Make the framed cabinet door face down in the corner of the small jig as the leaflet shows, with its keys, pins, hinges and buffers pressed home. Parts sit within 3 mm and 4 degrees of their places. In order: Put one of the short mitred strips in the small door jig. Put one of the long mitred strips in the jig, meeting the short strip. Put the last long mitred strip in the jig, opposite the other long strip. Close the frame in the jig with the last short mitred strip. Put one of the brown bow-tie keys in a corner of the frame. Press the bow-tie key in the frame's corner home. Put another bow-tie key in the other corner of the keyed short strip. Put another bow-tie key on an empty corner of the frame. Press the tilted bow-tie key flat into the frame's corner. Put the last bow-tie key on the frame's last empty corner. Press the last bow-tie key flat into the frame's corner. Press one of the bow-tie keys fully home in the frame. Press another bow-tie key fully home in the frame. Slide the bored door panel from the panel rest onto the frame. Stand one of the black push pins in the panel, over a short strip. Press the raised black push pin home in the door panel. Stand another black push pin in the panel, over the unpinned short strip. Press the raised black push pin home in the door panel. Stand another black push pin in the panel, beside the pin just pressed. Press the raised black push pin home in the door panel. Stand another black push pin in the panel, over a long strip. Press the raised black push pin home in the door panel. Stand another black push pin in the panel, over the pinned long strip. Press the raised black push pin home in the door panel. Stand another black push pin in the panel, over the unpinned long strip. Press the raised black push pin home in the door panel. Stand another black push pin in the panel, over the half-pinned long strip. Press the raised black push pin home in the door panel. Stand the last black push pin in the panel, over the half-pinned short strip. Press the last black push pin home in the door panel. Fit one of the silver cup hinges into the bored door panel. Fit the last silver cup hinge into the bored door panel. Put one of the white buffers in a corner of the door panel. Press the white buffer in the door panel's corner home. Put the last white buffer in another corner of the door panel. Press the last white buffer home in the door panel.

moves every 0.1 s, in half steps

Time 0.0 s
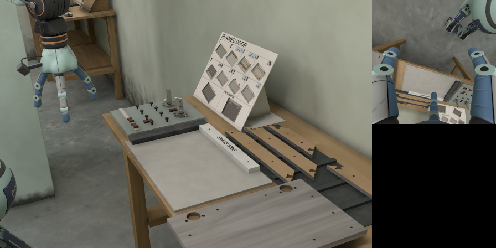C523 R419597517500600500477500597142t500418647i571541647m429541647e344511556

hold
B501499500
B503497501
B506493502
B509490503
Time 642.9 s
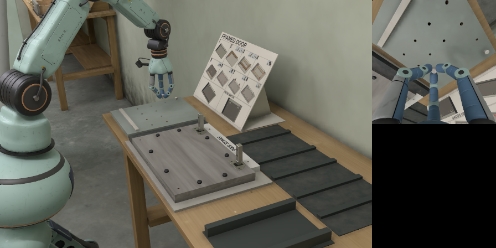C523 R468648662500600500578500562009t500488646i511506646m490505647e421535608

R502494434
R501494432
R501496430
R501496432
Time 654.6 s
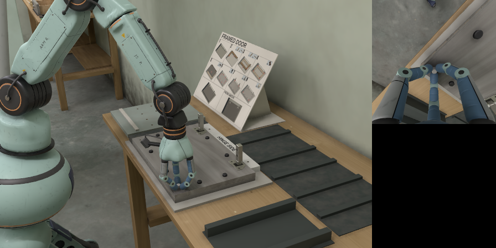C523 R485661522500600499578500562008t500488645i511506646m490506646e435533550

hold
hold
hold
Rt500504498i493496496m507497496
Rt500501499i498499499m502499499
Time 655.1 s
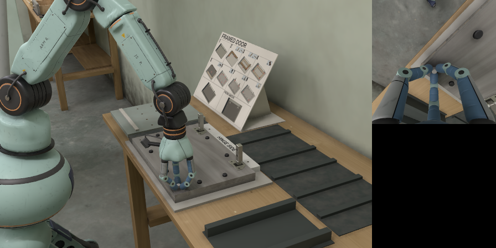C523 R485661522500600499578500562008t500488645i511506646m490506646e435533550

Rt500499500i501501500m499501500
Rt500497500i503502500m497502500
Rt500496500i504502500m496502500
Ri503502500
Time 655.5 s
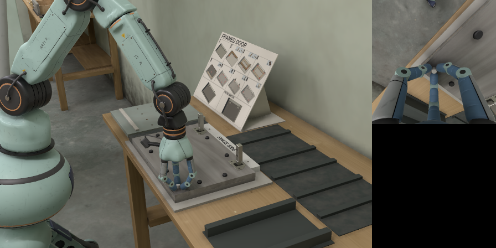C523 R485661522500600500578500562014t500485646i513507646m488507646e435533550

Rm497502501
Ri502502501m497502501
hold
R500500500i502502501
R500496500
R500492500m498501501
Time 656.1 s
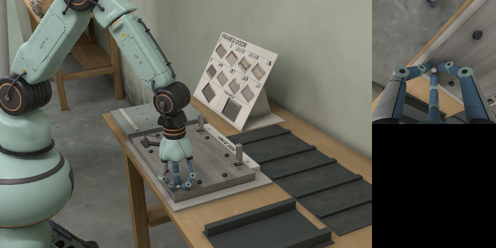C523 R485661522500600500578500562019t500483646i516510646m485509646e435533550

R500490500i501500500
R498490500t500499501
R498492500t500498501
R500492500
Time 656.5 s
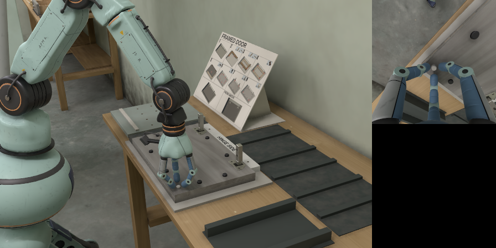C523 R484659522500600500578500562021t500482646i517510646m484509647e433532550

R500492498
R498494499
R498496500
hold
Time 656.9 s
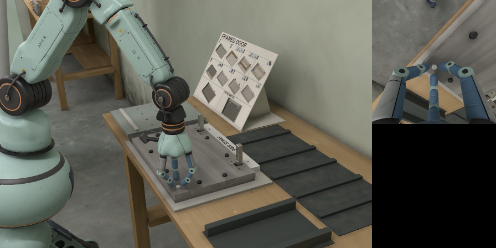C523 R484658522500600500578500562022t500481646i517510646m484509647e433531551

hold
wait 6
Rt500505500i496498500m505497500
hold
Rt500505500i496498500m505497499
